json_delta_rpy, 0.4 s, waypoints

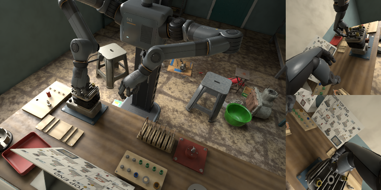R 566 -70 200, -20 -5 -98, 94 25 -21, 2, tips 18 38 123, 24 53 123, 6 61 125, -13 42 57. L 504 145 243, 0 0 -100, -83 56 0, 47, tips 17 -15 124, 26 -78 125, 6 -78 125, -13 -40 66. Base. Camera 1014 398 832, -65 -24 -72, -43 90 9

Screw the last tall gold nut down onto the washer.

{"right": {"position": {"x": 6.2, "y": -3.7, "z": 0.0}, "rotation": {"roll": 0.1, "pitch": -0.4, "yaw": -54.1}, "grip": 0.00, "thumb": {"thumb_x": 0.9, "thumb_y": 17.3, "thumb_z": -6.5}, "index": {"index_x": 0.0, "index_y": -3.9, "index_z": -1.1}, "middle": {"middle_x": 0.0, "middle_y": -11.4, "middle_z": -5.0}, "ring": {"ring_x": 0.1, "ring_y": 1.4, "ring_z": -0.5}}, "left": {"position": {"x": 0.9, "y": -1.8, "z": 0.0}, "grip": 0.50, "thumb": {"thumb_x": 0.7, "thumb_y": 0.8, "thumb_z": 0.0}, "index": {"index_x": -0.1, "index_y": -0.7, "index_z": 0.1}, "middle": {"middle_x": 0.0, "middle_y": -0.3, "middle_z": 0.0}, "ring": {"ring_x": -0.3, "ring_y": 0.1, "ring_z": -0.7}}}
